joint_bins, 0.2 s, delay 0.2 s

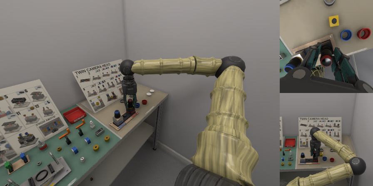R joints 147 68 43 123 -70 -87 72, 568 -377 87, -1 0 -100, -45 -89 1, 39. Torso joints 421. Base. Head -41 31. Camera 118 -60 491, 64 -57 -51, -66 -75 0

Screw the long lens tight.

127 129 130 128 127 127 51 89 128 128 128 128 128 128
